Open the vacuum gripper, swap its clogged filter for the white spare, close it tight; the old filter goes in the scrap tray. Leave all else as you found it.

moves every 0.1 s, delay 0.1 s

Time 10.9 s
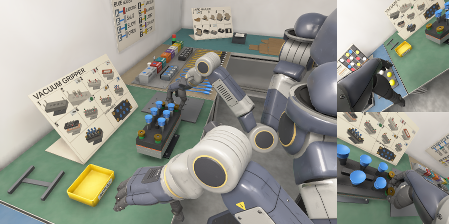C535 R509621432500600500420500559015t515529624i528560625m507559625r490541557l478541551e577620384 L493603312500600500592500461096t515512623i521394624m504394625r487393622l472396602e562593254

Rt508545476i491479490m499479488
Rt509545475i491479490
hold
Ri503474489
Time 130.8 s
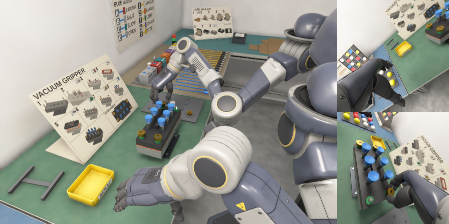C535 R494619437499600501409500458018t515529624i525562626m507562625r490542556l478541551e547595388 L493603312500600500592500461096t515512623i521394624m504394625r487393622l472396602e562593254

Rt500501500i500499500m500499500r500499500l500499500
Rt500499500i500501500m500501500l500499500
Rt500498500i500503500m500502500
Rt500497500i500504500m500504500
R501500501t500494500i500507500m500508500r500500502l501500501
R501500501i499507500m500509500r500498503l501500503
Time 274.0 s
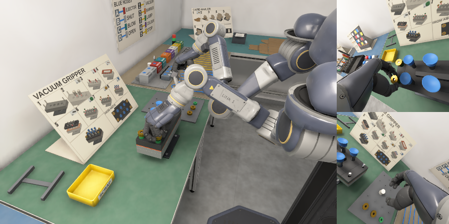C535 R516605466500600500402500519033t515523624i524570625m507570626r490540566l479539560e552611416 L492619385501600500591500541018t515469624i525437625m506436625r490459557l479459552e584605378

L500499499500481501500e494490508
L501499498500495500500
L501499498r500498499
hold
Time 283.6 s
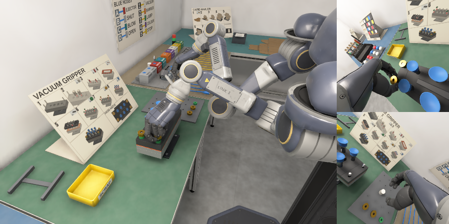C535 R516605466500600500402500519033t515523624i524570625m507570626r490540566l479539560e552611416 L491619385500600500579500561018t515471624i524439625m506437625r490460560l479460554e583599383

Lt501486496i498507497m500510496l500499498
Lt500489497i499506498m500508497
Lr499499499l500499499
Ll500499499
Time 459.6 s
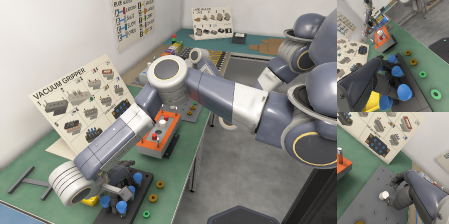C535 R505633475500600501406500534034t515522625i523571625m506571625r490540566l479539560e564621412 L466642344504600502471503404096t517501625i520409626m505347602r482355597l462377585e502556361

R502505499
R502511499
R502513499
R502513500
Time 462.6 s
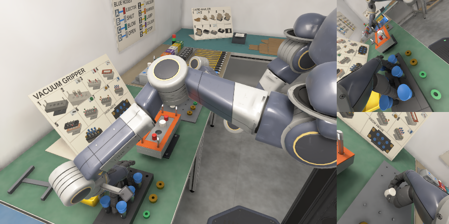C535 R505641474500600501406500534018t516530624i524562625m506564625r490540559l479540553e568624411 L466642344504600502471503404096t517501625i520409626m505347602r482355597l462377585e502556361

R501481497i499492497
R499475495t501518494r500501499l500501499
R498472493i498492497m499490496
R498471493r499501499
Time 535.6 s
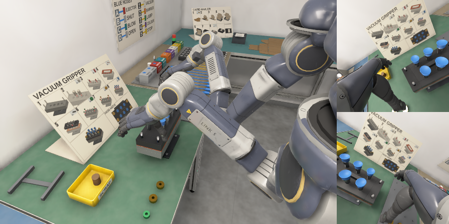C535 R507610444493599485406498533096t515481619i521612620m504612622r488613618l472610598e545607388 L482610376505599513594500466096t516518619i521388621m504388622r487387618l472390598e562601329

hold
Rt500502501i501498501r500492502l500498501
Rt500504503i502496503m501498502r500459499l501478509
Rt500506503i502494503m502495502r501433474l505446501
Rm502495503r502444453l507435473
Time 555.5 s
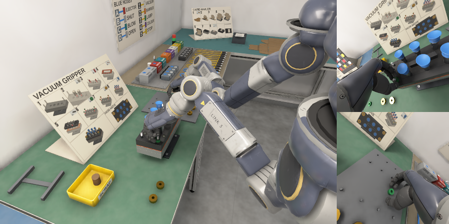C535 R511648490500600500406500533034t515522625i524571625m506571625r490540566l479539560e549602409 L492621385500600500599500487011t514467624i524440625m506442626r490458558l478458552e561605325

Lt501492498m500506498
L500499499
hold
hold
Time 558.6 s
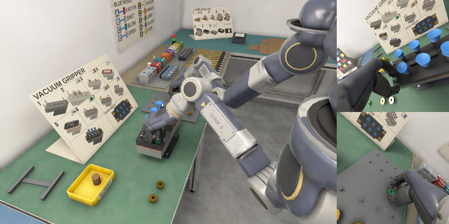C535 R511648490500600500406500533012t515533625i524559626m506560625r490540563l479539557e549602409 L492622384500600500599500487034t515477625i524429625m506428626r490460566l478461557e561605324

L500498499
R500496499i499496499r500501498l500501498 L501492499l501501502
R500492498 L501486499
R500489498 L500483499
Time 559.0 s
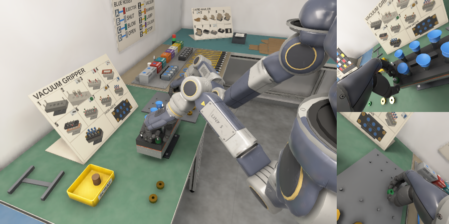C535 R511648490500600500406500533012t515533625i524559625m507560625r490540560l479540554e548602409 L492621385500600500599500487034t515477625i524429625m506428626r490460566l478461559e561605325

R501489498r499501498l500501499 L500483496
R500486496 L498487486500501500500
R499484492e494498497 L495492476500504500500
R498483490 L494494471500505500500
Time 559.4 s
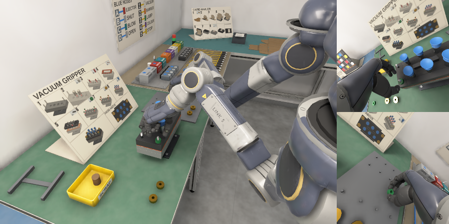C535 R511643489500600500406500533012t515533625i524559626m507560625r490542558l479541552e548602409 L491614382500600500599500487034t515477625i524429625m506428626r490460566l479461560e561604327

R498482491 L495496470500504500500
R498482491 L495503467499504500500
R498483491 L495510464499505500500
R497482487 L494513463500505500500
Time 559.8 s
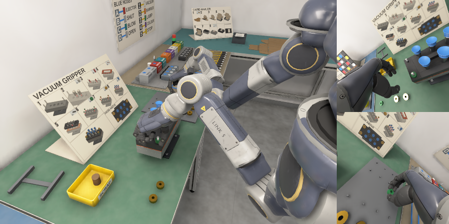C535 R510635486500600500406500533012t515533625i524559626m507560625r490542558l479542552e546601407 L489613369500600500598500480034t515477625i524429625m506428626r490460566l479461560e560609320

R496480482 L494514462500504500500e495515467
R496479480 L494514462500504500500
R496480480 L495513463500504500500
R495480480 L495513463500504500500
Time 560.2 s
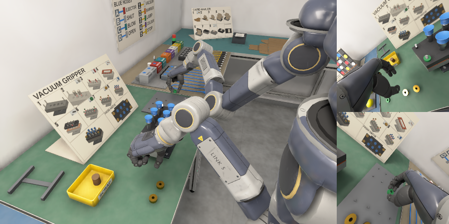C535 R508627479500600500406500533012t515533625i524559626m507560625r490542558l479542552e544602403 L486619353499600500596500473034t515477625i524429625m506428626r490460566l479461560e557616304

R495480480 L495514462500505499500
R495480480 L493514462500505499500
R496481482 L493514463500504500500
R498488489 L495516469500503500500
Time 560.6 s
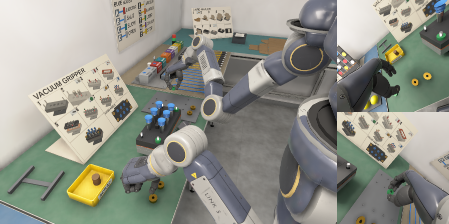C535 R506618470500600501406500533012t515533625i524559626m507560625r490542558l479542552e543603399 L483626337500600499594500466034t515477625i524429625m506428626r490460566l479461560e548620278

L497519476500502500500e485483441
R500499499 L498521480500502500500
L498520481500502500500
L499517488
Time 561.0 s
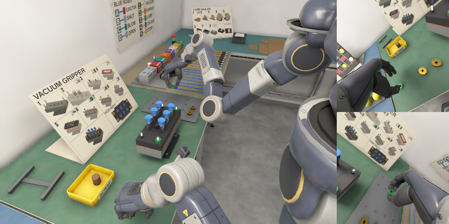C535 R505615467500600500406500533012t515533625i524559626m507560625r490542558l479542552e543602398 L481634325499600499593500462034t515477625i524429625m506428626r490460566l479461560e541613252

L500515496
R501500500 L501514499
L501512500
L501507500
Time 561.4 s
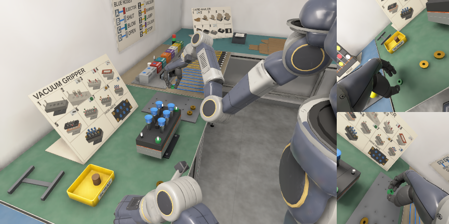C535 R505615467500600500406500533012t515533625i524559626m507560625r490542558l479542552e543602398 L480641322500600499592500461034t515477625i524429625m506428626r490460566l479461560e542609245

hold
L501500499
hold
hold
R498497490 L500502499
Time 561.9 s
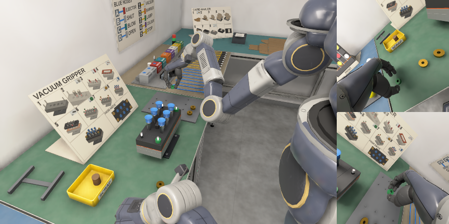C535 R505615468500600500406500533012t515533625i524559626m507560625r490542558l479542552e543602398 L481643322500600499592500461034t515477625i524429625m506428626r490460566l479461560e543609244

R494495480e499503486 L500505499
R493495476 L500506499
R493495476 L500506499
R493495477 L500506500
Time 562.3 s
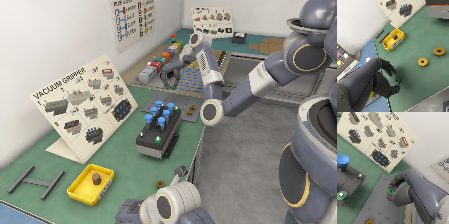C535 R503614461500600500405500533012t515533625i524559626m507560625r490542558l479542552e543604393 L480645322500600499592500461034t515477625i524429625m506428626r490460566l479461560e543609244

R492496477 L500506500
R492496477 L500505500
R493495477 L501504500
R493498478 L501505500
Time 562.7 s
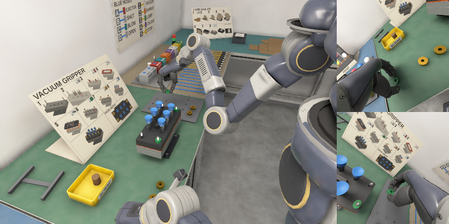C535 R499612450500600501406500533012t515533625i524559626m507560625r490542558l479542552e544606387 L480648322500600499592500461034t515477625i524429625m506428626r490460566l479461560e543608244

R493502479 L501505499
R493503479 L501503500e497499497
R493503481
R495504487
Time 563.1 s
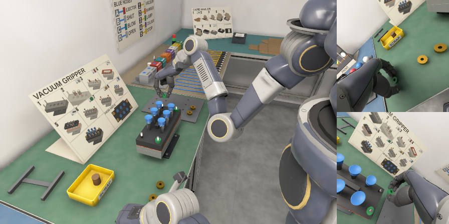C535 R496613441500600500406500533012t515533625i524559626m507560625r490542558l479542552e547609382 L480650322499600499592500461034t515478625i524429625m506428626r490460566l479461560e542608243

R498505493
R500504496
R500504497e501500495
hold
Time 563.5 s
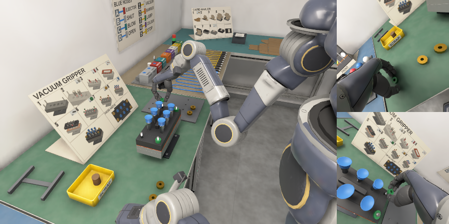C535 R494615437500600500406500533012t515533625i524559626m507560625r490542558l479542552e550610380 L480650322500600499592500461034t515478625i524429625m506428626r490460566l479461560e542608243

hold
Lt501500499
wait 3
Lt500500501
Lm501500500
R501500500
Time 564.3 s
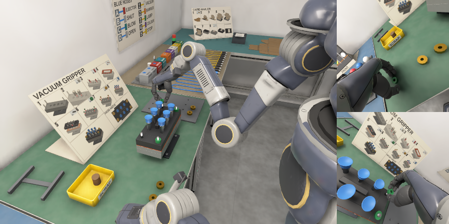C535 R494615436500600500406500533012t515533625i524559626m507560625r490542558l479542552e550610379 L480650322499600499592500461034t515477624i524429625m506429625r490460566l479461560e542608243

R502500500
Lt499501500
R501500500 Lm499500500
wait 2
Lt500495500i500504500m500505500
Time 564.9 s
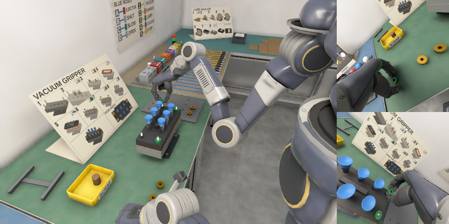C535 R494615437500600500406500533012t515533625i524559626m507560625r490542558l479542552e550610379 L480650322500600499592500461033t515477624i524429625m506429625r490460566l479461560e542608243

hold
Lt500495500i500504500m500505500
Lt500495500i500504500m500505500
Lt500495500i500504500m500505500
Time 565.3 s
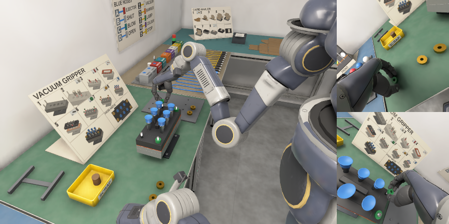C535 R494615436500600500406500533012t515533625i524559626m507560625r490542558l479542552e550610379 L480650322500600499592500461026t515474625i524433625m506434625r490460566l479461560e542608243

Lt500494500i500504500m500505500
Lt500493499i500504500m500505500
Lt500493499i500504500m500505500
Lt500495499i500505500m500503500
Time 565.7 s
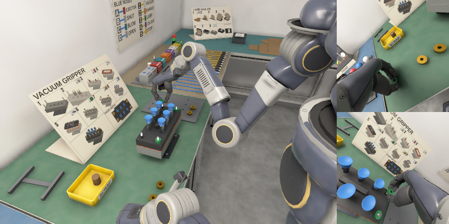C535 R494615436500600500406500533012t515533625i524559626m507560625r490542558l479542552e550610379 L480650322500600499592500461016t515470625i524439625m506440626r490460566l479461560e542608243

Lt500498499i500505500m500500499
Li500505500
Lt500496499i499500500m500503499
Lt500491498i499501499m500505499r500500499l500499498
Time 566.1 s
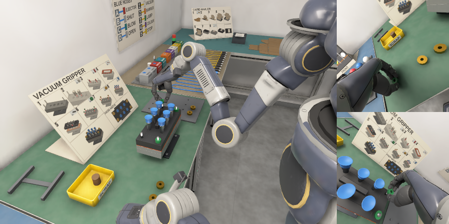C535 R494615437500600500406500533012t515533625i524559626m507560625r490542558l479542552e550610379 L480650322500600499592500461014t515471625i524443626m506440625r490460566l479461560e542608243

Lt501490498i499502499m500505499r500500497l501500497
Ll501500497
R501500500 L501498499r500500497l500500497
R501502500 L501495499r500500497
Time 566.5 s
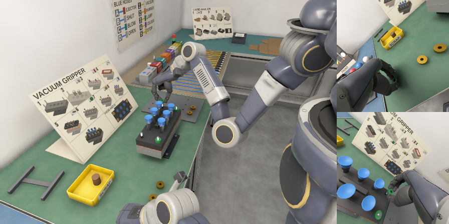C535 R494615436500600500406500533012t515533625i524559626m507560625r490542558l479542552e550610379 L480650322500600499592500461012t515469625i524442626m506441626r491460563l479461557e542608243

R501503500 L501491500t500493499l500500498
R501503500 L501490500t500494499r499499498l500499498
R501503500 L501488502
R501503500 L500483507i500502499
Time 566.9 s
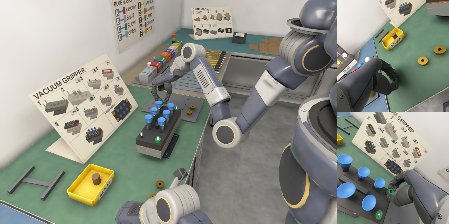C535 R494617437500600500406500533012t515533625i524559626m507560625r490542558l479542552e551610379 L480646322500600499592500461013t515469625i524442626m506441626r490460560l479460554e542608243

R501503500 L500481511r500499499
R501503500 L500480512500499500500
R501504500 L500480511e499512526
R501505499 L500480511
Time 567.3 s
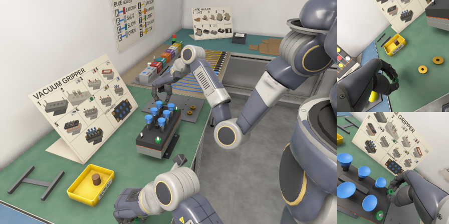C535 R494618437500600500406500533012t515533625i524559626m507560625r490542558l479542552e552611378 L480638327500600500593500462013t515469625i524442625m506441626r490459559l478460553e542613251

R501505499 L499480513500499500500
R501504500 L498480517
R501505500 L498480519500499500500
R501506500 L498481519
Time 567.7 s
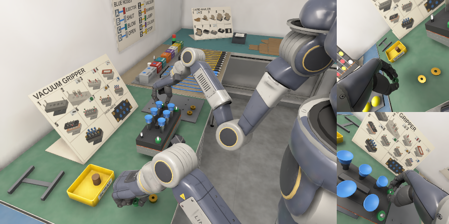C535 R494621437500600500406500533012t515533625i524559626m507560625r490542558l479542552e553612378 L478629333500600500593500463013t515469625i524442625m506441626r490459559l478460553e545619270

R501504500 L498481519499499500500
L498481519
L497480519500499501500
L496480519501498501500
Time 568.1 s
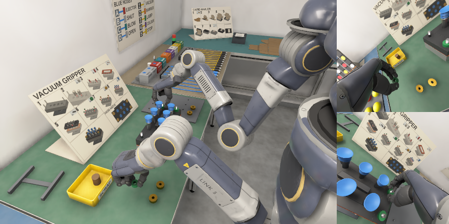C535 R494622437500600500406500533012t515533625i524559626m507560625r490542558l479542552e555612378 L477620342500600499593499464012t515469625i524442625m506441626r490459559l478460553e555617301

L497484515
L499492507
hold
hold
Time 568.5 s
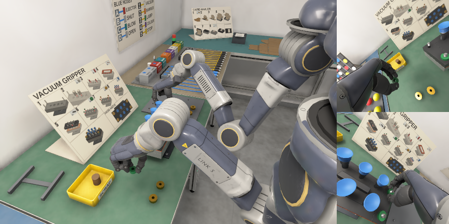C535 R494622437500600500406500533012t515533625i524559626m507560625r490542558l479542552e555612378 L476615347500600500594500466012t515469625i524442625m506441626r490459559l478460553e555612314

hold
hold
L501500499
L502501500
hold
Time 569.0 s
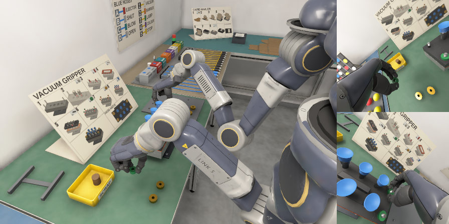C535 R494622437500600500406500533012t515533625i524559626m507560625r490542558l479542552e555612378 L476615347500600500594500466012t515469625i524442625m506441626r490459559l478460553e555613313

hold
hold
R501500499t500504499i500498499m500498499
Rt499500500i500499500m500499500
Rt500498500i500502500m500502500
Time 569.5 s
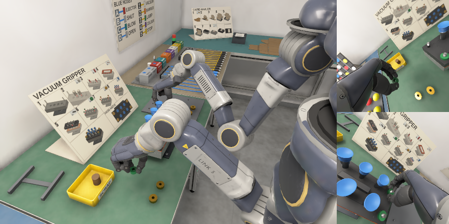C535 R494623437500600500406500533013t515532625i524559625m507560625r490542558l479542552e555612378 L476616347500600500594500466012t515469625i524442625m506441626r490459559l478460553e555613313

Rt500498500i500503500m500503500
Rt500497500i500504500m500504500
Rt500493500i500508500m500507500r500500502l500499502
Rt500491500i500510500m500510500r500498503l500498504
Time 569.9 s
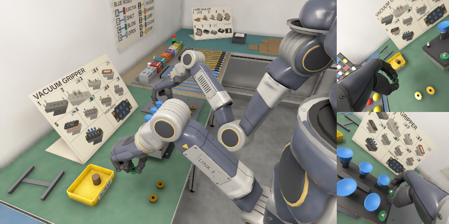C535 R494623437500600500406500533020t515529625i524563626m507564625r490542558l479542552e555613378 L476616347500600500594500466012t515469625i524442625m506441626r490459559l478460553e555613313

Rr500499506l500499503
Rl500500503
Rr500501503l500500503
Rr500500502l500500502
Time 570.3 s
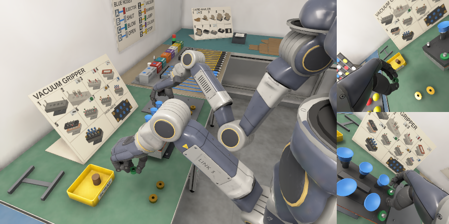C535 R494623437500600500406500533036t515521625i524572626m507573625r490540564l478540557e555613378 L476616347500600500594500466012t515469625i524442625m506441626r490459559l478460553e555613313

Rr500500502
Rl501500501
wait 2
Rl500499501
hold
Lt501493498i499501500l500500501
hold
R501496499
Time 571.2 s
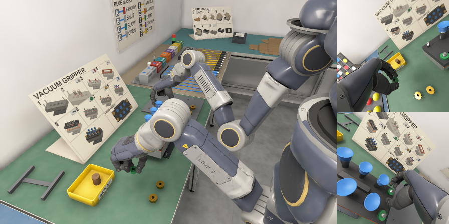C535 R494623437500600500406500533037t515521625i524572626m507573625r490540566l478539559e555613378 L476616347500600500594500466013t515469625i524442625m506441626r490459559l478460554e555613313

R501489499
R501483500
R500482500
R504485505
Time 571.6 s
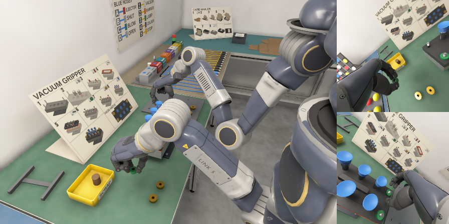C535 R494618437500600500406500533037t515521625i524572626m507573625r490540566l478539560e552611378 L476616347500600500594500466013t516469625i523441626m506441626r490459559l478460554e555613313

R511489514500499500500
R515492521
R517494523500499500500
R519498520 L500498505
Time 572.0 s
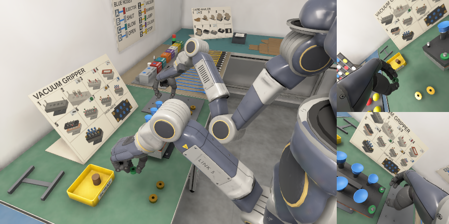C535 R498613443500600500405500532037t515521625i524572626m507573625r490540566l478539560e548609383 L476616347500600500594500466012t516469625i523441626m506441626r490459559l478460554e555613313

R523505515500499500500 L500496516
R526510513 L500496524
R527512513 L500496526t499494499i500503499e502489521
R526512512500499500500 L500496526
